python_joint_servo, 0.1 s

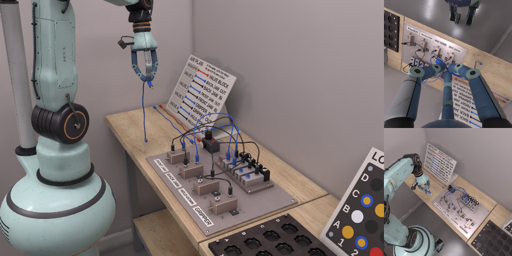R joints -23 -3 110 -13 79 -45, 325 79 347, -9 -24 -97, 31 92 -26, 7, tips 0 -15 146, 8 4 147, -9 5 147. Torso joints 318. Camera -279 -1015 755, 53 73 -44, 81 -59 -2
arm.servo_j([-0.397, -0.048, 1.927, -0.225, 1.377, -0.785])
arm.gripper.move(0.007)
arm.move_thumb(0.000, -0.015, 0.146)
arm.move_index(0.008, 0.004, 0.147)
arm.move_middle(-0.009, 0.005, 0.147)
torso.move(0.318)

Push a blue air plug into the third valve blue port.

arm.servo_j([-0.371, -0.067, 1.945, -0.230, 1.369, -0.819])
arm.gripper.move(0.005)
arm.move_index(0.007, 0.004, 0.147)
arm.move_middle(-0.007, 0.004, 0.147)
